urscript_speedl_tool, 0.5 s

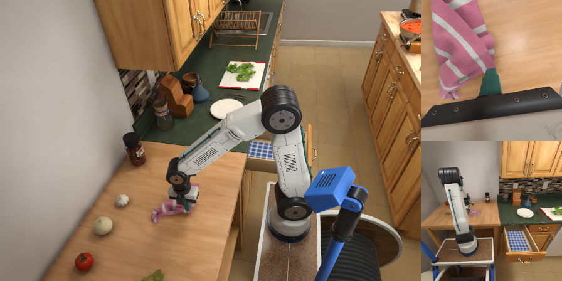R -176 967 682, 2 100 0, 97 -2 -25, 0. Camera 1924, -5 66 75, 100 8 0

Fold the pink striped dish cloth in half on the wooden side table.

speedl(in_tool([-0.012, 0.018, 0.043, -0.01, 0.00, 0.02]), a=5)
rq_move(247)
